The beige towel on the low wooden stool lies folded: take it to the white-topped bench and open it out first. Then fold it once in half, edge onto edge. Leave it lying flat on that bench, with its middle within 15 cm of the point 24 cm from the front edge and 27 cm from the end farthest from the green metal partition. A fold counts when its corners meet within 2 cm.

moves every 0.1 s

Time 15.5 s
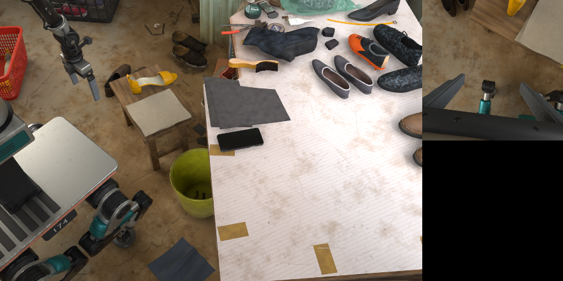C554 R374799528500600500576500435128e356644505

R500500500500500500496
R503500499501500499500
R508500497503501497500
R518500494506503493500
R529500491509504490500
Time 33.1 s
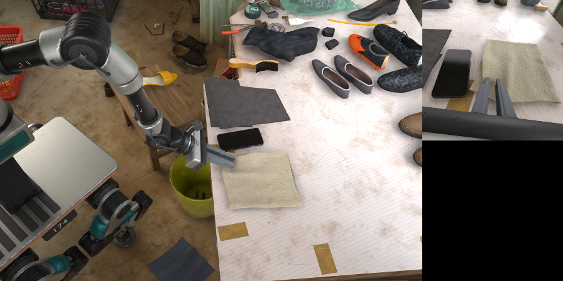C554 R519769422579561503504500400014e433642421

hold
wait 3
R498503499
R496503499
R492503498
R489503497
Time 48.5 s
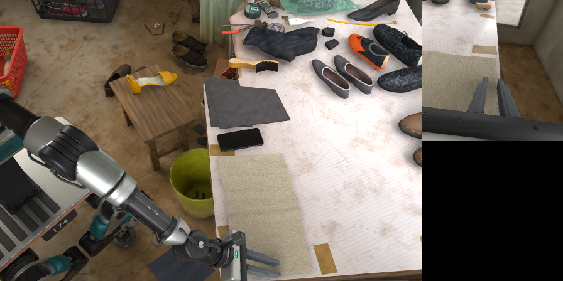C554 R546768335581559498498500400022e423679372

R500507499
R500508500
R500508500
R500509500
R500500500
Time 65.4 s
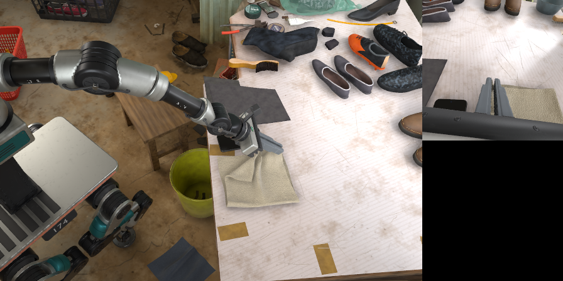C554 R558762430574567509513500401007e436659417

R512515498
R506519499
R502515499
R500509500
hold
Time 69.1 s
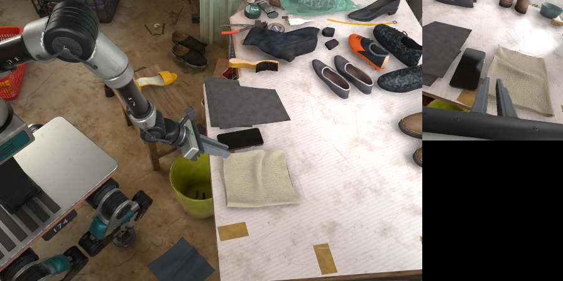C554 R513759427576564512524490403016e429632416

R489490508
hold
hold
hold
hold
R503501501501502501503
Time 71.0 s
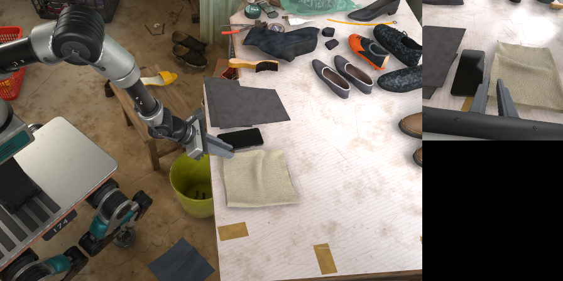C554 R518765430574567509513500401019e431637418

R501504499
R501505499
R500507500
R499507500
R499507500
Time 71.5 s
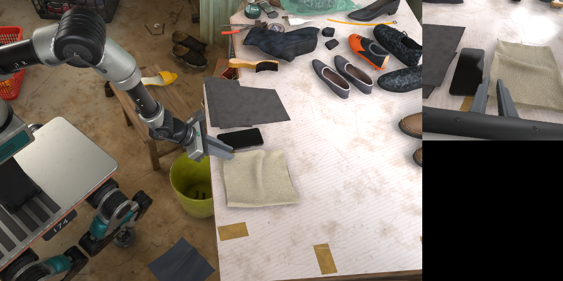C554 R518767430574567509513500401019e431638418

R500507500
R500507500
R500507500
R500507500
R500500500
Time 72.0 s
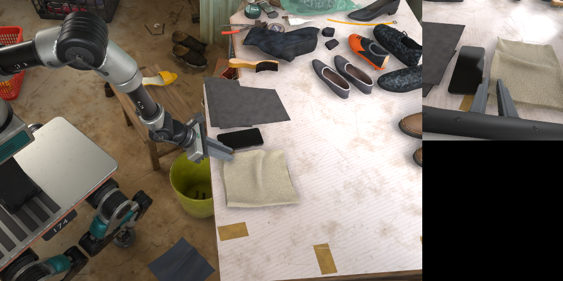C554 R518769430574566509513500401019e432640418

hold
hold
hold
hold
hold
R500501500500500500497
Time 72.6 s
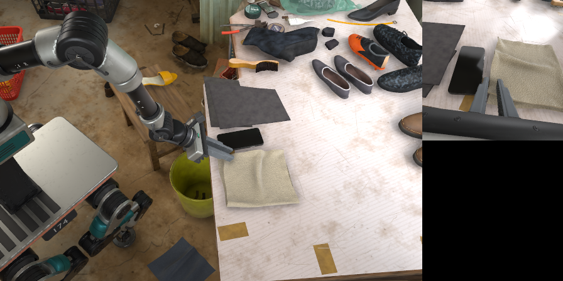C554 R518769430574567509513500401019e432640418

hold
R500501500500500500497
hold
R500501500500500501497
hold
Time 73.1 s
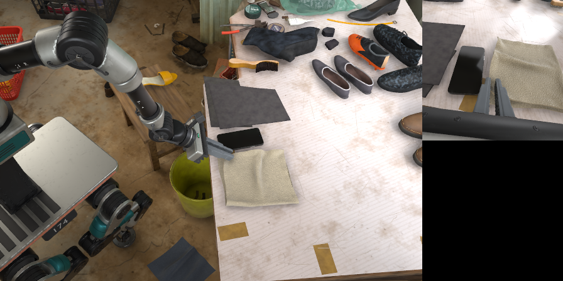C554 R518769429574567509513499401010e432640418

R500501500500500501497
hold
R499501500500500500497
hold
hold
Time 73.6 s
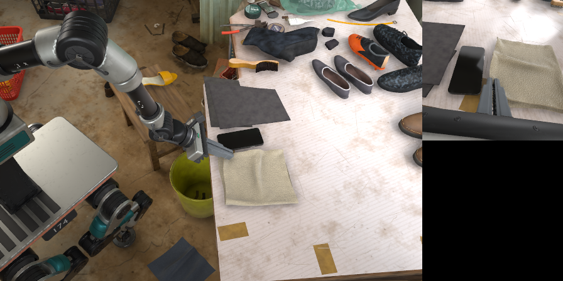C554 R518769430574567509513499401004e432640418

R500501500
hold
R500501500500500500507
hold
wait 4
R499495499
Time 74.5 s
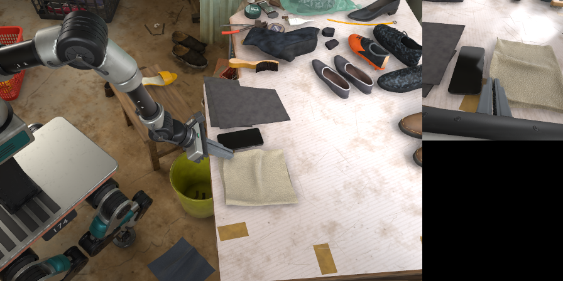C554 R518769430574566509513499401004e432640418

R498488499
R497483498
R497480498
R497486499
hold
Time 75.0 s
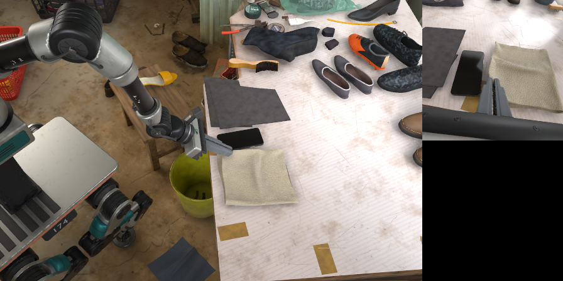C554 R517763429574567509513499401004e430635418

hold
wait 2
R496502498
R491506496
R491511496
R493515498
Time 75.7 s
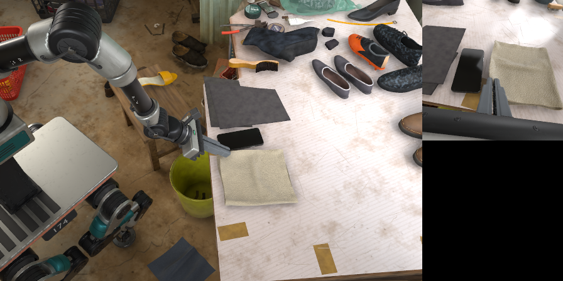C554 R515763428574567509513499401004e430635417

R497513499
hold
R500502500
hold
hold
R500500500500500500518
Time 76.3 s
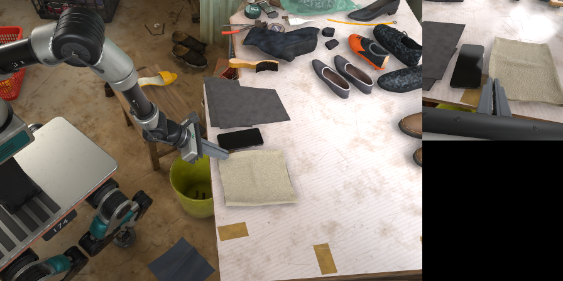C554 R514767428574567509513499401004e431637417

hold
R500500500
hold
R500496500
R500490500
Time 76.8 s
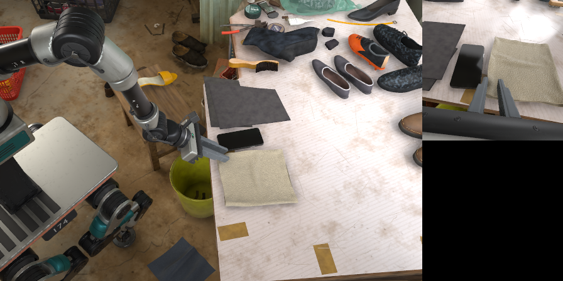C554 R514767428574567509513499401022e431637417

R499478500
R497465500
R488456500
R476453499
R463458499
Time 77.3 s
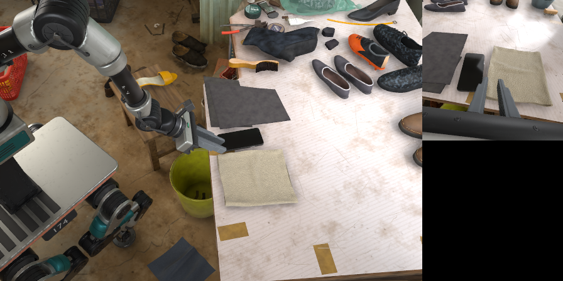C554 R509752428574567509513499401022e425625417

R456466499
R457476499
R464485499
R475491499
R486496500
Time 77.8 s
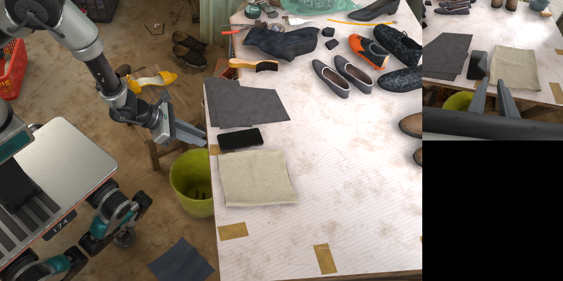C554 R495744428574567509512499401022e417613418

hold
hold
hold
hold
hold
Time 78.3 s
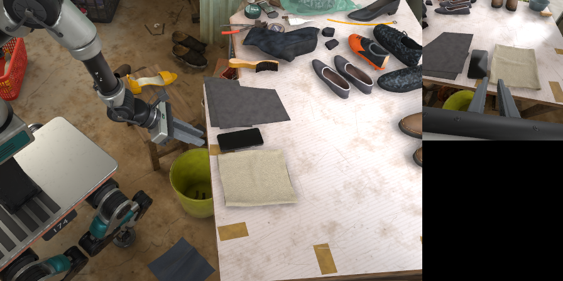C554 R494744428574567509513499401022e416612418

hold
hold
hold
hold
hold
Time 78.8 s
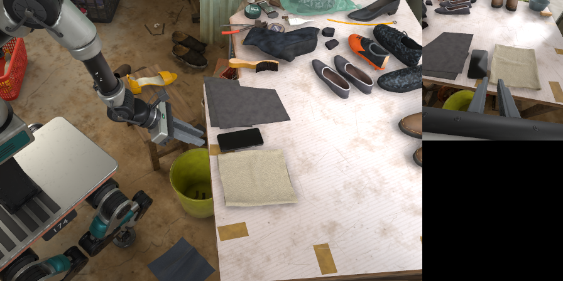C554 R494744428574567509513499401022e416612418

done
